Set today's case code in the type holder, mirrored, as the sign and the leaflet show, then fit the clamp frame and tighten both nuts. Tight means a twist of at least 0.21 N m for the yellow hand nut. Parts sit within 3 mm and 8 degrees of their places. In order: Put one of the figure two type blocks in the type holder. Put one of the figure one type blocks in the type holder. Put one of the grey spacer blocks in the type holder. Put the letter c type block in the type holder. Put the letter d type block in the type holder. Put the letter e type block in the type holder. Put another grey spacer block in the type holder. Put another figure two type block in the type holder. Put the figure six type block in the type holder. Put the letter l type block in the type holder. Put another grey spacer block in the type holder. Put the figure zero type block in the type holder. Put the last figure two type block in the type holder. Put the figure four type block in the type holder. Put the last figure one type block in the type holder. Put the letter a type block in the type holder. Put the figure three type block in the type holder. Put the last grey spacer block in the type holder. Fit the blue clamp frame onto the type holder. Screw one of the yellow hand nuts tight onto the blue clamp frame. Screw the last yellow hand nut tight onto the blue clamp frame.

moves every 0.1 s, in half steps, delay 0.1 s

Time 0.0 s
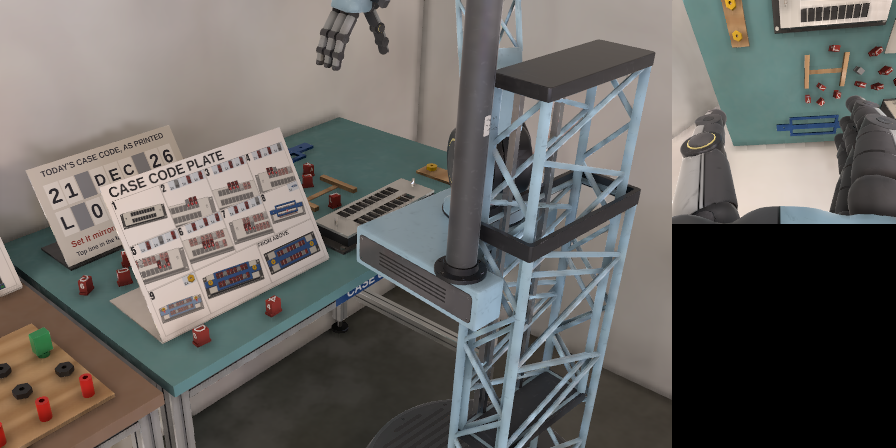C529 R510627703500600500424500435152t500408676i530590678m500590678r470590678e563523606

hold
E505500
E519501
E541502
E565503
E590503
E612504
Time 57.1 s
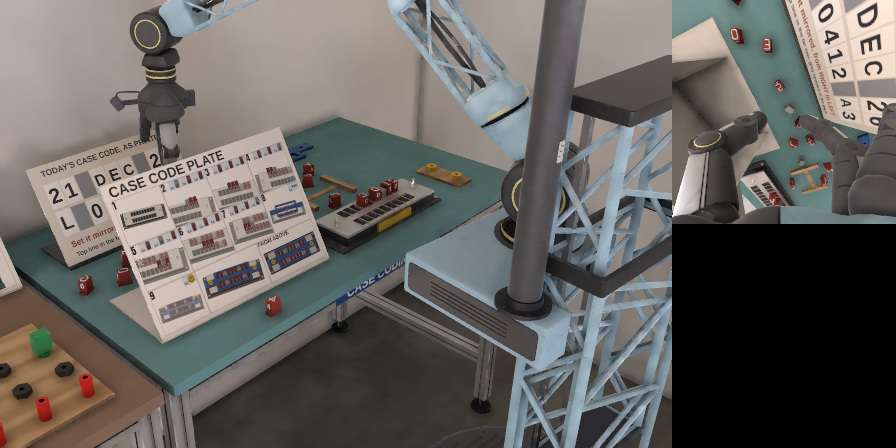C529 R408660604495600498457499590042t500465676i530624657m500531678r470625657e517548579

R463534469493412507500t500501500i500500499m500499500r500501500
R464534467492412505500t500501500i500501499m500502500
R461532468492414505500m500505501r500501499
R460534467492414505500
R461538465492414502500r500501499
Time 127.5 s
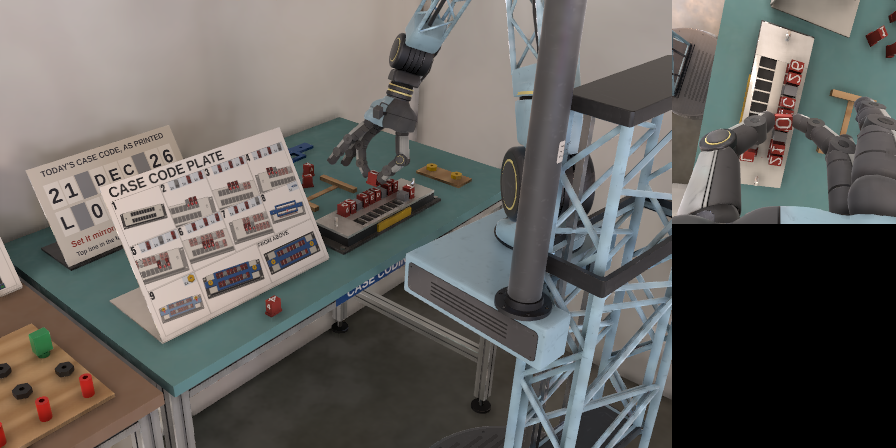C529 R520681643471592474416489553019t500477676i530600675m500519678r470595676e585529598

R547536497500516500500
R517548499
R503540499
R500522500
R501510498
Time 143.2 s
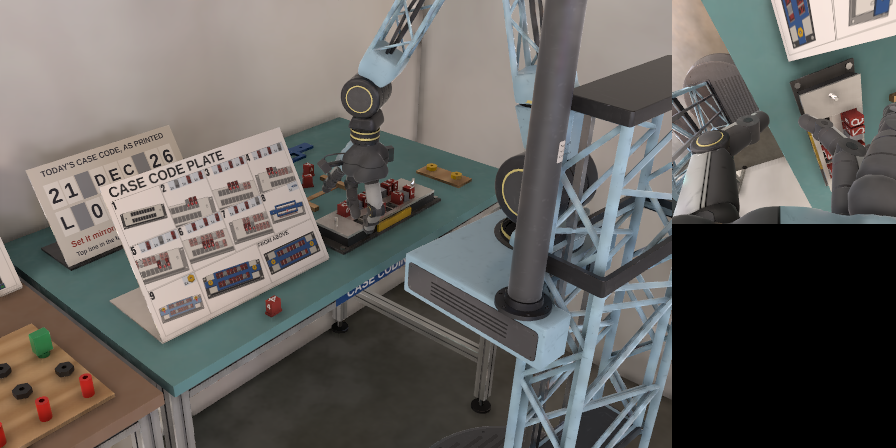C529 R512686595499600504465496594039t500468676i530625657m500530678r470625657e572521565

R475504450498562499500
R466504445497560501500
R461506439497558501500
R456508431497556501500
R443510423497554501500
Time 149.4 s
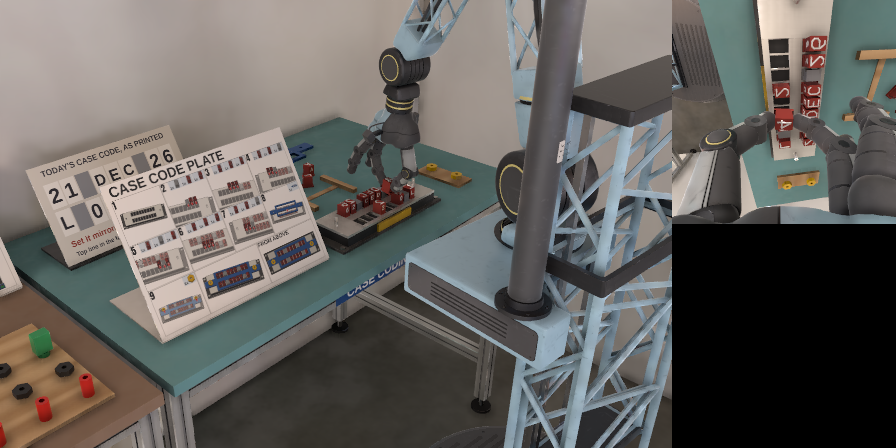C529 R529683636491599508430488571019t500478676i530594676m500520678r470595676e578522574

R501540506
R497530501
R500516500
hold
R500502500
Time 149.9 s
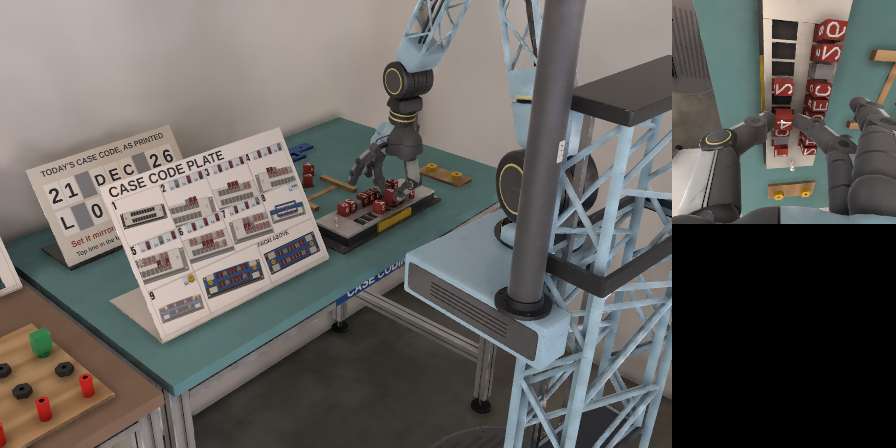C529 R530691638491599508427488567019t500478676i530594676m500520678r470595676e575524583

hold
hold
hold
R500500500502500501500
R502502501
R503502499501502503500
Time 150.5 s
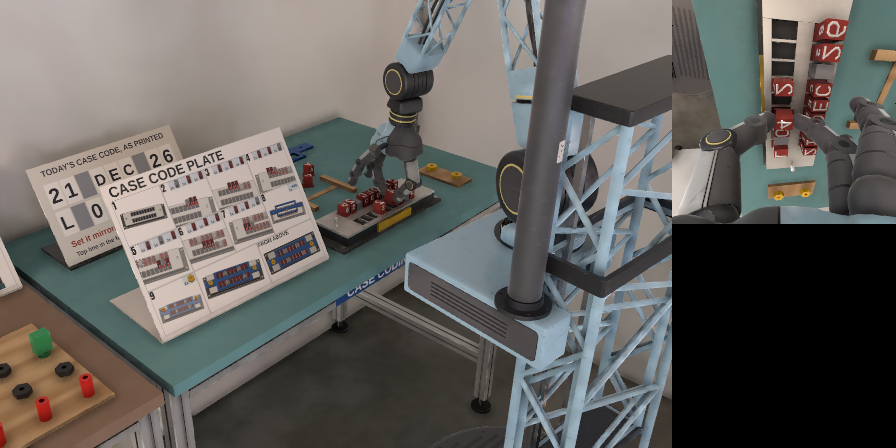C529 R530691638491599509427487567019t500478676i530594676m500520678r470595676e575524583

R503502499502502504500
R503504499
R501508498
R501508498
R504506498
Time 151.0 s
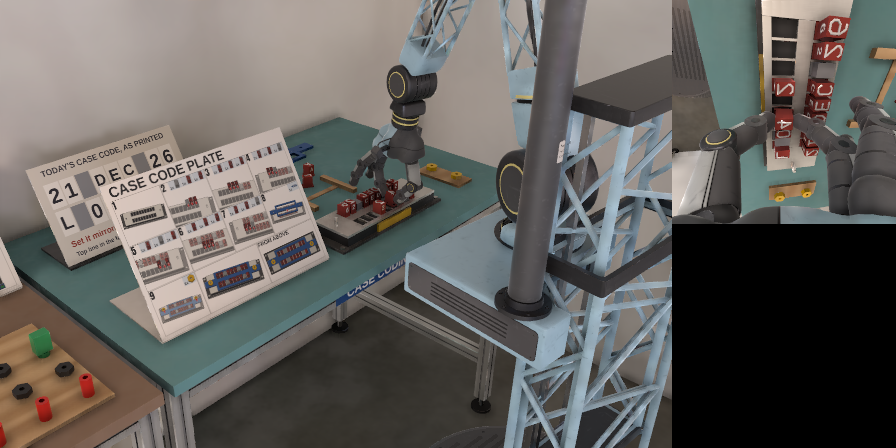C529 R530692638489599510428485567019t500478676i530594676m500520678r470595676e575525584

R505504496
R503504499
hold
hold
R501500498
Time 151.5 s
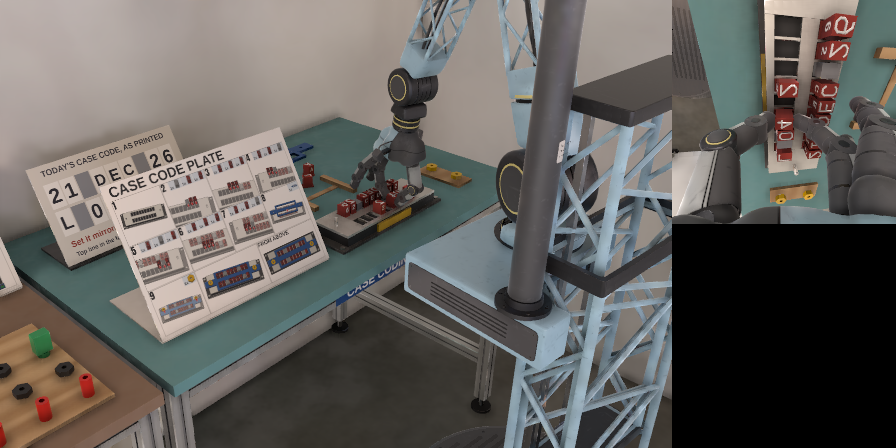C529 R531694637489599510428485567019t500478675i530594676m500520678r470595676e575525585

hold
hold
Rt500504499m500493498
Rt500499500m500499500
R500502500m500501500
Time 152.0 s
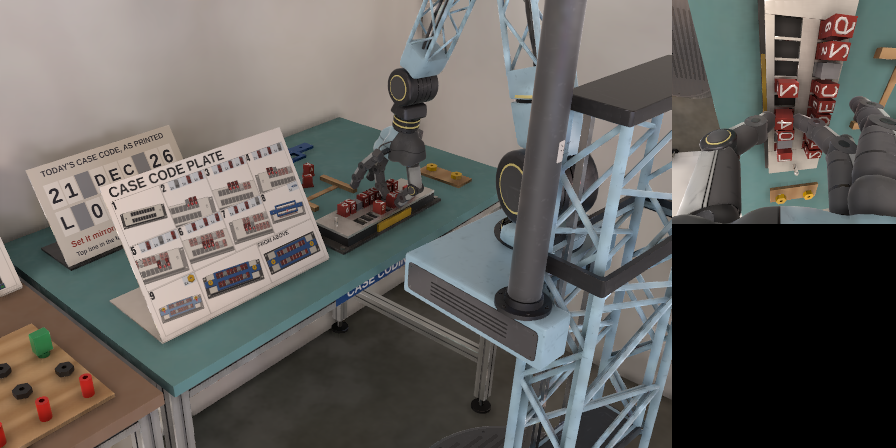C529 R531694637489599510428485567019t500478675i530594676m500520678r470595676e575525585

Rt500499500
R500500500t500499500m500500499
Rt500498500m500501500
Rt500495500m500504500
Rm500504500
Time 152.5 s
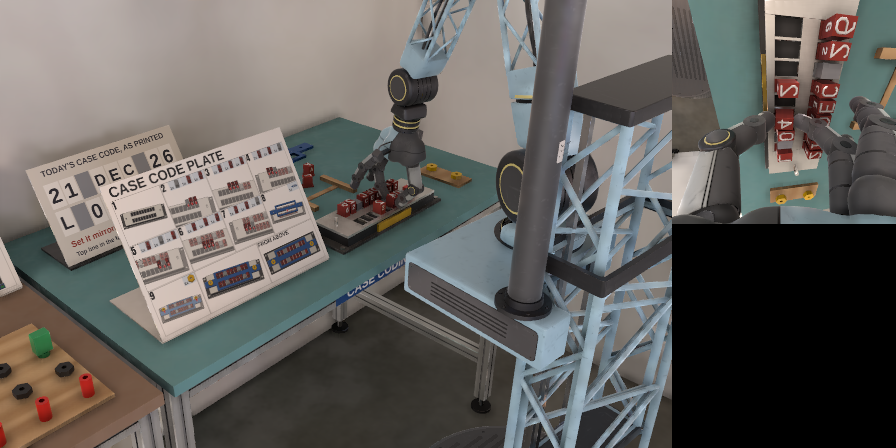C529 R531694637489599510428485567023t500476676i530594676m500522678r470595676e575525585

Rt500497500i500504498r500504498
Ri500516492m500501500r500516491
R500490500t500497500i500520489m500502500r500522487
R499472502500502500500t500495500i500519488m500504500r500522486
R487458506501506498500i500514489r500515489e513488468
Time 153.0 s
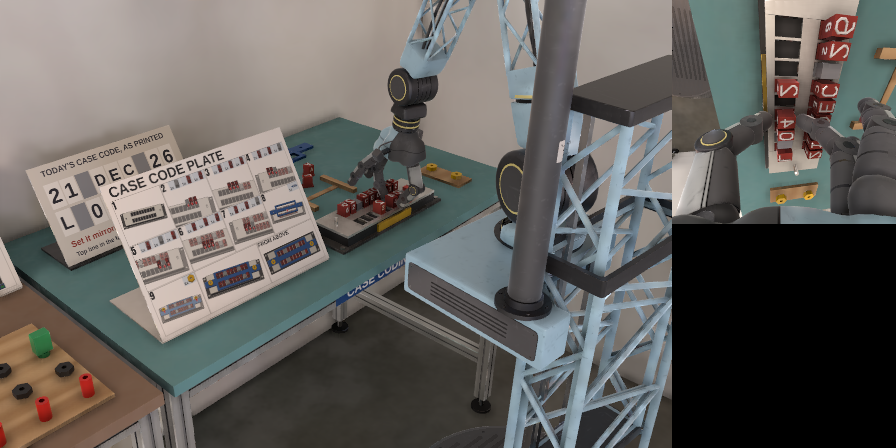C529 R531693637489599510428485567031t500472676i530607670m500526678r470608670e575525584

R465456510502512494500i500511491m500503500r500509493e497492472
R449460517502518489500i500508493r500504496
R439470518503520488500i500505496r500505496
R437480521505522489500
R430484524503524488500
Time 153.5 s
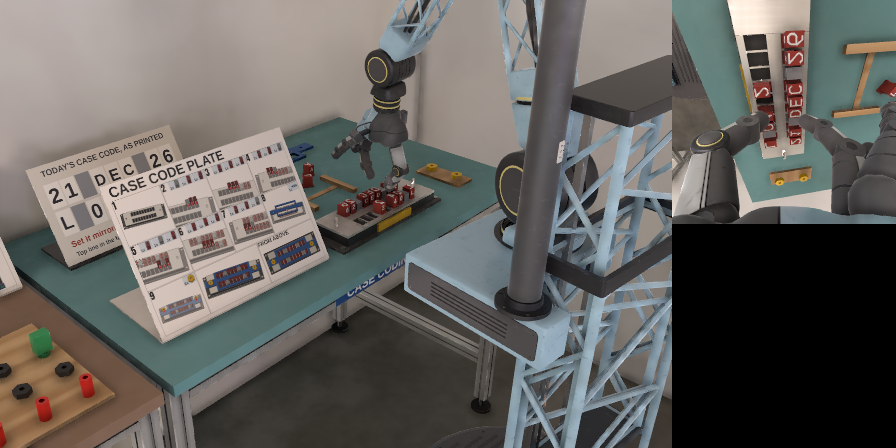C529 R521682641496599513436488576039t500467676i530623658m500530678r470621660e572523578

R418484528503528485500r500501499
R406484532504532483500
R396484533505534482500
R392486528503534481500
R387494520500532481500
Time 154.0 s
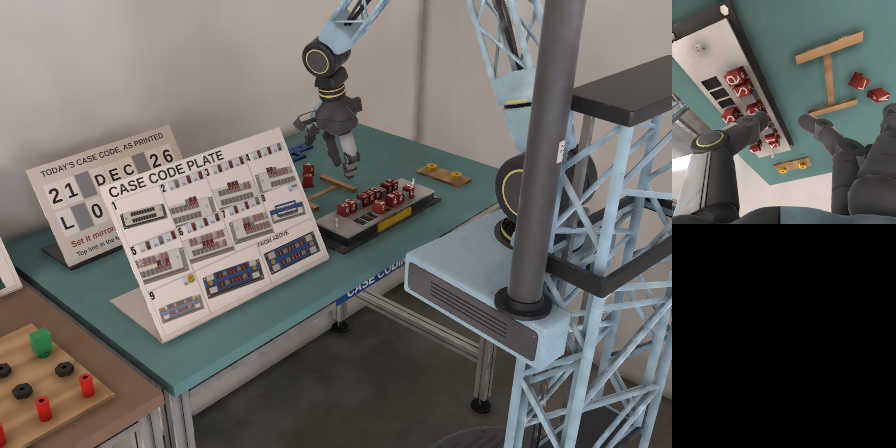C529 R501678648512598514456493589040t500467676i530624657m500530678r470625657e553530585

R386504510499530483500
R389516495500528486500
R394526479499526487500
R402534463499520490500
R412542452500516493500
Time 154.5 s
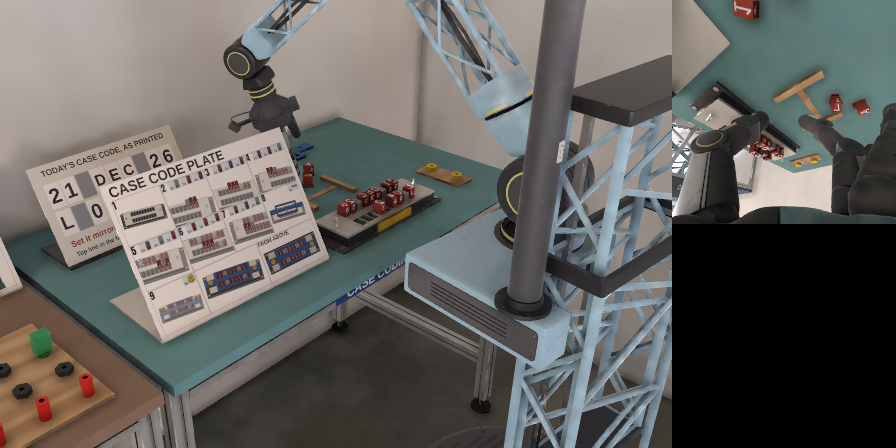C529 R471679650531595507483498599040t500467676i530624657m500530678r470624657e526548593

R427548443498510496500e440552501
R439548444498506499500e453542498
R455538452500504500500
R469528459500502500500
R481518474
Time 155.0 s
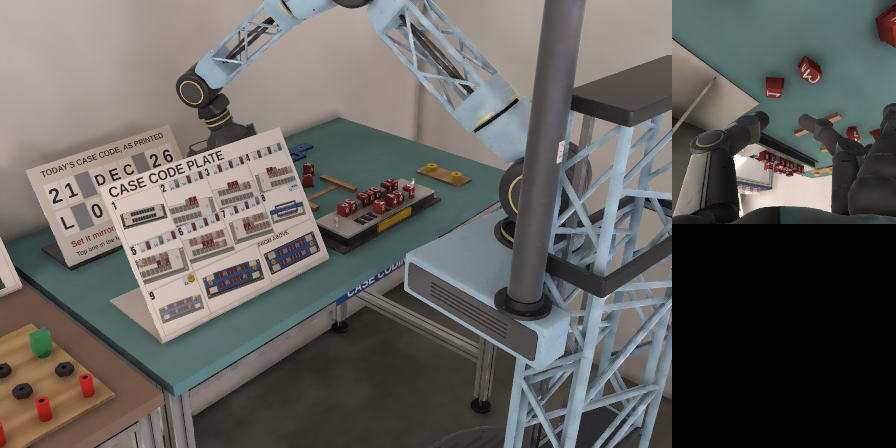C529 R449691635538593502495500600040t500467676i530624657m500530678r470624657e510561592

R491510487
R499504494
hold
R500500500
hold
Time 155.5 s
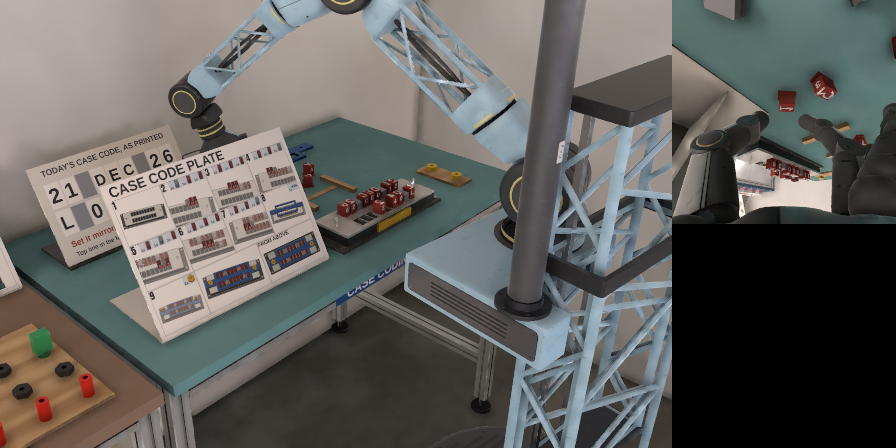C529 R447694631538593502496500600040t500467676i530624657m500530678r470624657e507563591

hold
R500518504500502500500t500501500m500499500
R500536507500504500500t500502499m500497499
R500536507t500505499i500496503m500492498r500496503
R502524504t500503500i500501500m500497500r500500499
R503510499i500501500m500498500r500500499
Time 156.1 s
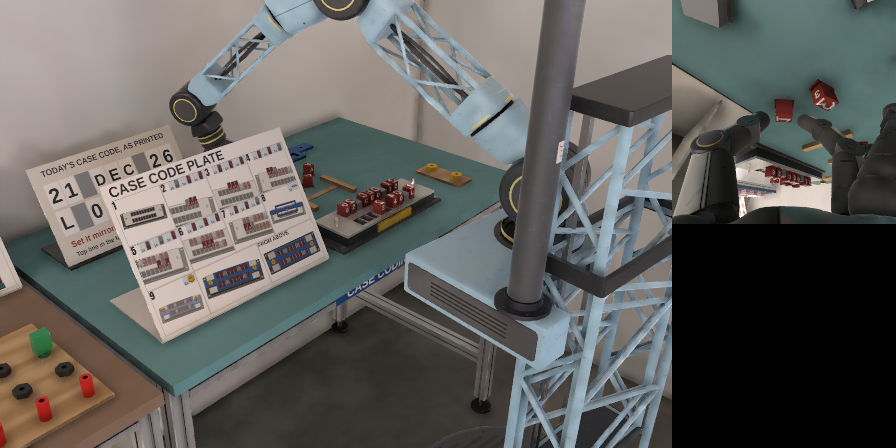C529 R447700632538593501497500600036t500469675i530624657m500528677r470624658e505566593

R501506498t500505499i500497503m500493499r500498502
R498504499t500502500i500500499m500498500r500502499
Rt500504501m500497501
Rt500503501i500505496m500498501
Rt500504501m500497501
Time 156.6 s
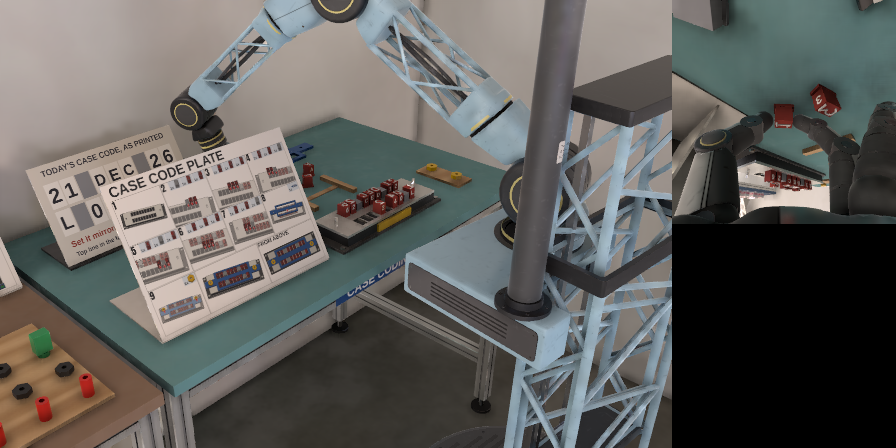C529 R447702632538593501497500600026t500473675i530620661m500523677r470624657e504567593

Rt500505500m500496500
Rt500505498i500502498m500493497r500498502
Rt500510496i500498502m500484494r500494505
Rt500512495i500493506m500481492r500493506
R502498501t500510496i500491507m500483494r500492506
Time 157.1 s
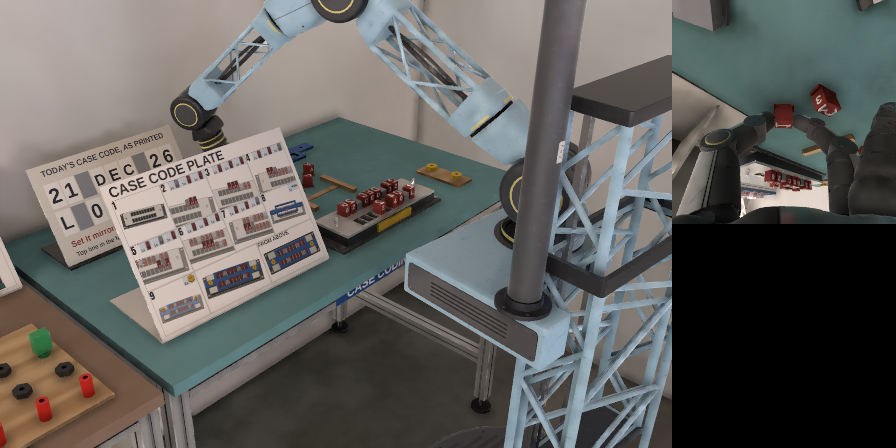C529 R447702632538593501497500600020t500477676i530621660m500520678r470623658e504567593

R502482501t500511496i500491507r500492506
R506462506i500493505m500483493r500492506
R522446529i500494504r500492505
R541440555r500492505
R557446570500498500500i500496503r500492505
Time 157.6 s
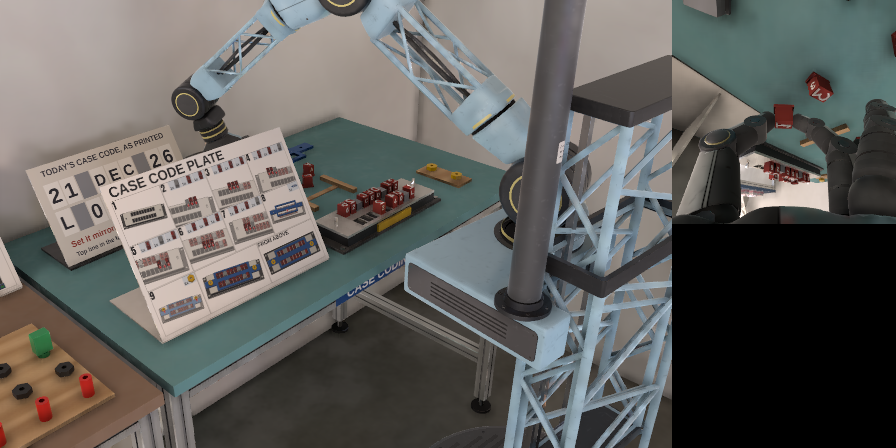C529 R448696633537593501497500600018t500478675i530611668m500519678r470612667e508563593

R571458570500494500500i500496503r500492505
R590468556501486498500m500482493r500492505
R602474537503478499500i500501499r500494503e567444496
R609480511504472500500e574436481
R611486493507468500500e574434467
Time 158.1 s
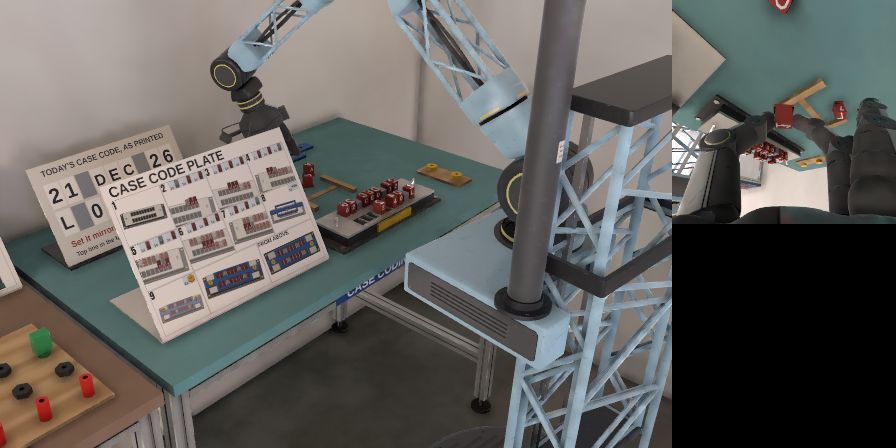C529 R470684650537593506487499599018t500478675i530605672m500519677r470600674e523551595

R608490480507464500500i500503498r500497501e573436457
R606494469504462500500
R606498461504462500500
R605500456506462502500
R602498452505462503500
